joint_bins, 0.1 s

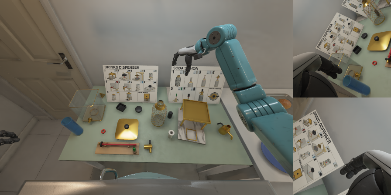R joints 58 23 -28 84 48 -85 -3, 593 -178 1159, 3 4 -100, 85 52 5, 81, tips 15 1 125, 21 96 126, 4 99 125. L joints -35 30 74 123 89 -95 -52, 193 502 1101, 12 6 -99, -86 51 -7, 96, tips 15 12 123, 21 -106 124, 4 -106 125. Torso joints 447. Base. Head 0 50. Camera 107 0 1499, 64 0 -77, 0 -100 0

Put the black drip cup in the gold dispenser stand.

128 128 128 128 128 128 128 231 128 128 128 128 128 128 128 128 128 128 128 128 128 128 128 128 255 128 128 128 128 128 128 128 128 128 128 128 128 128 128 128
